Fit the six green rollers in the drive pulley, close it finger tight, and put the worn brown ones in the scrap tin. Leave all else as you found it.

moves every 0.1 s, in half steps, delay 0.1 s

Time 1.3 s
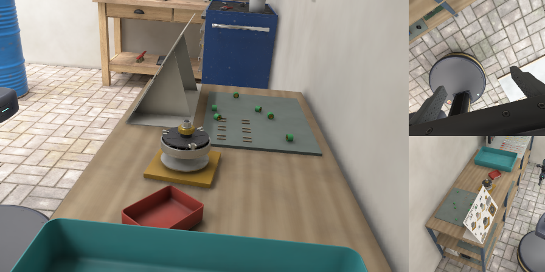C526 R364580405500600500472500404110e334476470

hold
R500496500
R500484500e500486500
R500470500e500468500
R500458500e500458500
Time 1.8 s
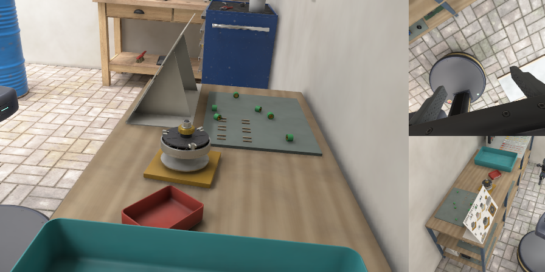C526 R364577405500600500472500404110e334475470

R499450501e499456504
R499448501e497456506
R500454500e499458501
R500460500e500460500
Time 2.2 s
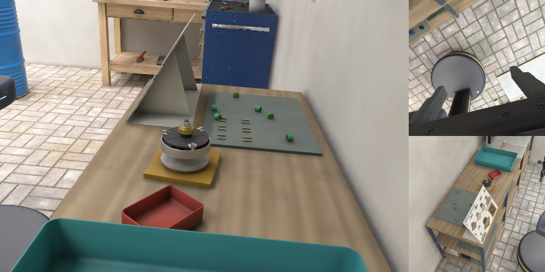C526 R364567405500600500472500404110e334465470

R500462500e500460500
R499462501e500460500
R500458500e500458500
R500456500e500458500
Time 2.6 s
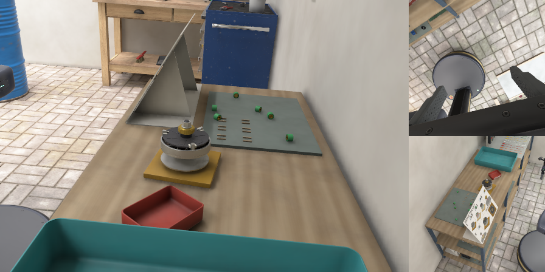C526 R364559405500600500472500404110e334457470

R500456500e500458500
R500462503e501458499
R499472501e503460494
R500486500e503476494
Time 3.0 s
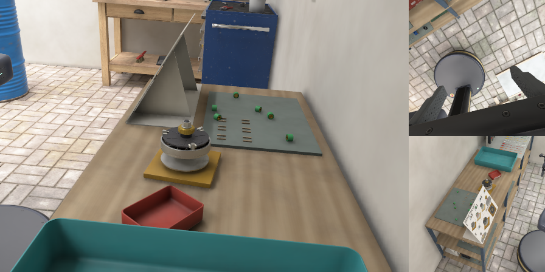C526 R364549405500600500472500404110e334448470

R500496500
hold
hold
hold
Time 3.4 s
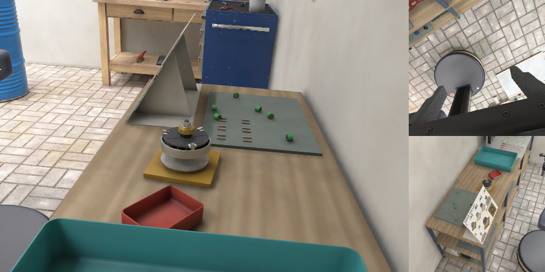C526 R364549405500600500472500404110e334445469

hold
B504501500
B515503500
B528506500
B540509500
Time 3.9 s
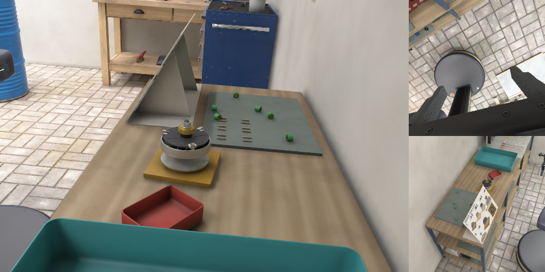C526 R366548405501600500472500404110e337445469

B549511500
B556512500
B560512500
B561513500
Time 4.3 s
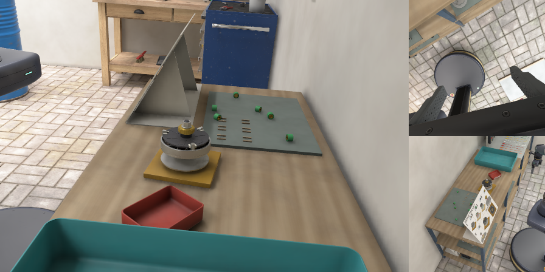C526 R391548403500600500472500404110e358445468

B558512500
R499498501 B552511501
B544510501
B534508500
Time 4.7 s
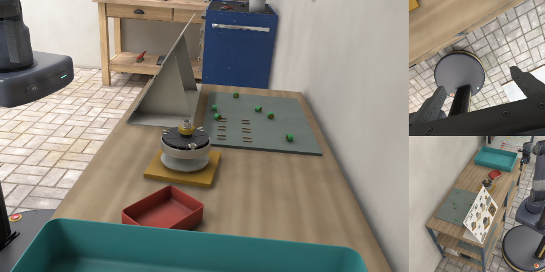C526 R416549401500600500473500404110e383445466

B522504500
hold
hold
hold
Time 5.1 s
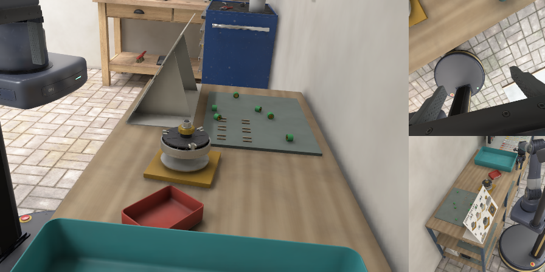C526 R424548400500600500473500404110e393445465

hold
R504500501500502500500
R513502507500510500500
R527506515500524500500
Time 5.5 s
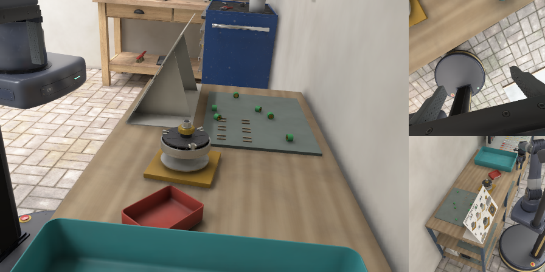C526 R424548401500600500471500404110e393445465

R552514527500544500500
R574520535500560500500
R586524540500570500500
R592526543500576500500
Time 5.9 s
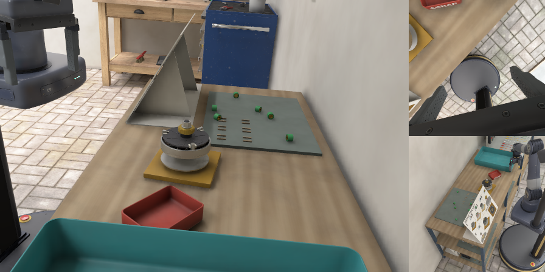C526 R434551406500600500445500417110e397445465

R590526541499576499500
R592526540499576499500
R592528543500578497500
R592528546501578499500
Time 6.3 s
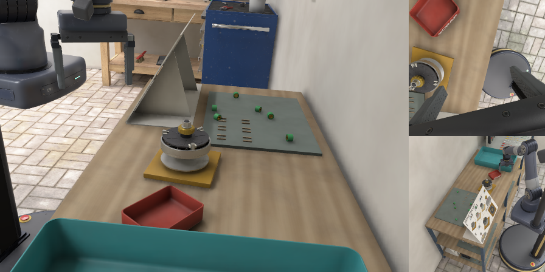C526 R457558416499600499406499466110e407448464

R590524544501576499500
R590524544500576497500
R590526544499576499500
R590526544500576500500
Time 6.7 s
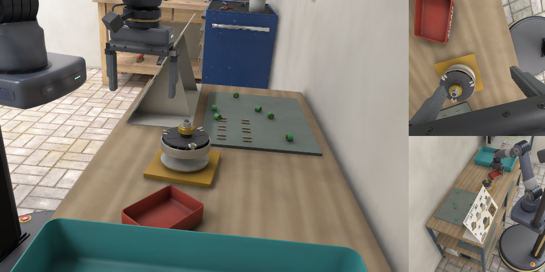C526 R476564426500600499403500523110e420454464

R589526543501574499500
R582524539500570497500
R560518530499554499500
R537510519499534499500
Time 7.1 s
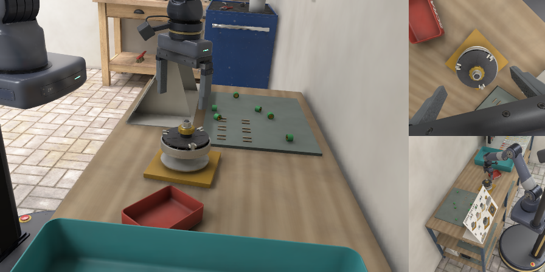C526 R495569434499600499427500569110e433461465

R516504507500516497500
hold
R497498500
hold
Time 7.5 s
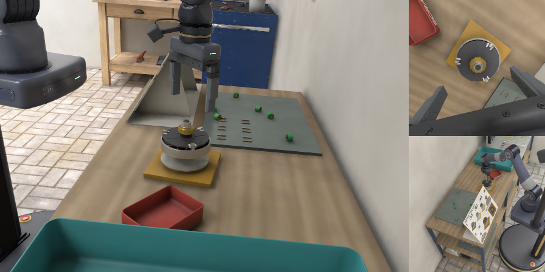C526 R499570436500600499435501576110e436464466

hold
hold
R497498500
hold
R497498500
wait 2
R497500500500516500460
R496504499500532500460
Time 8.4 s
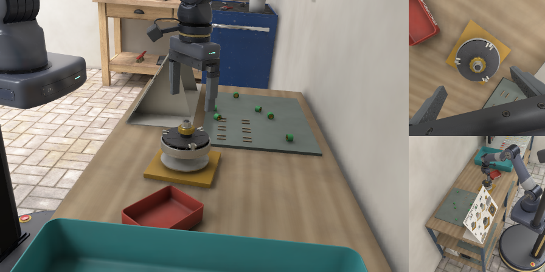C526 R498570436500600499435501576110e436463466

R494510497500550500460
R493512499500562500460
R492516500500570500460
R493522499500568500460
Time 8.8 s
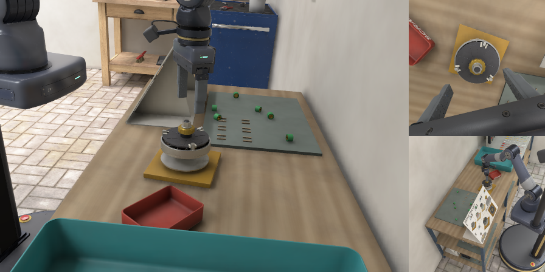C526 R498572436500600499465500594084e436464466

R493528499500560500460
R494532500500548500465
R494532500500528500500
R497528500
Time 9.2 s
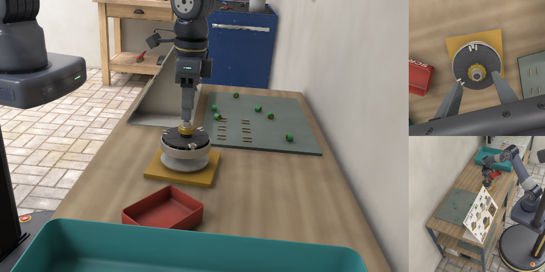C526 R497578436499600500509500600048e438466464

R499520499
R500516500500498500470
hold
R497502500
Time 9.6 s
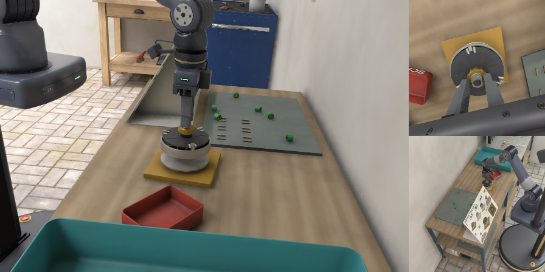C526 R497584436499600500513500599022e440469463

hold
hold
hold
R497498500499454499500
R497498500500408500500
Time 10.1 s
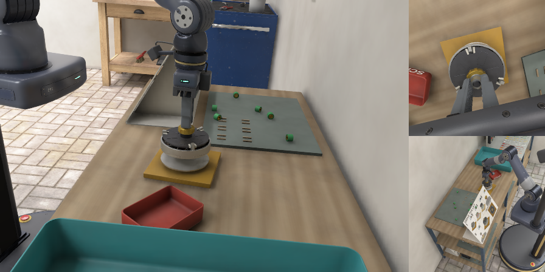C526 R497584436499600500512500599017e440469463

R497498500500390500500
R497498500500388500500
R497498500500388500500
R499498499500390500500
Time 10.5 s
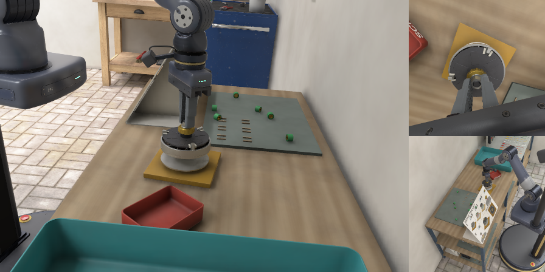C526 R497584436500600499442500581016e440469463

R497498500500390500500
R497498500500390500500
R497498500500390500500
R497498500501388501500
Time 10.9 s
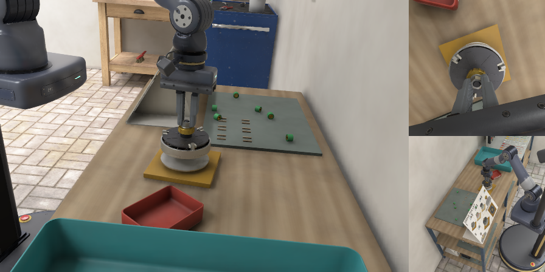C526 R497584436500600499401500513016e440468463

R497498500501390501500
R499498499500390500500
R500498500500390500500
R500498500500390500500
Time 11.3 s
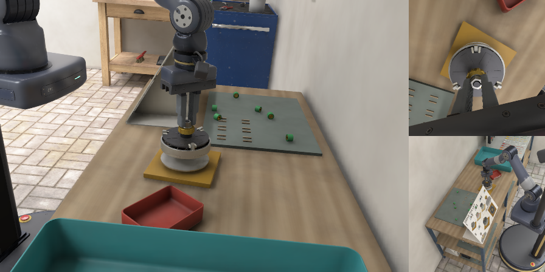C526 R497584436500600500418500443016e440469463

R500498500500388500500
R500498500500390500500
R500500500500390500500
R500500500501390499500
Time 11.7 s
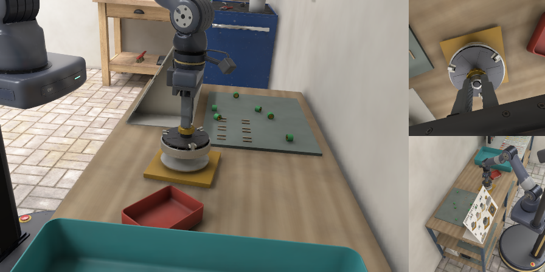C526 R497584435500600500496500400016e440469463

R500500500501388499500
R500498500500388500500
R497498500500390500500
R497500500500390500500
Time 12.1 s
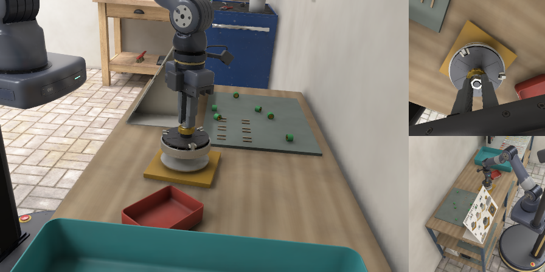C526 R497584435500600500572501430016e440469463

R497498500500390500500
R499498501500390500500
R499498501500390500500
R497498500500390500500
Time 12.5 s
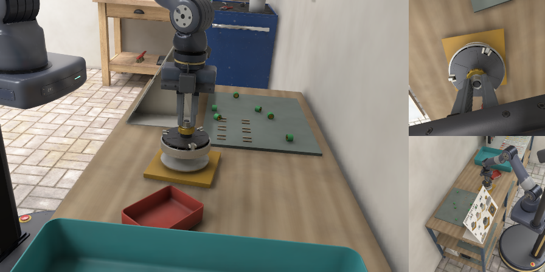C526 R497584436499600500600501495016e440469463

R497498500500390500500
R497498500500398500500
R497498500500436500500
R497498500500476500500
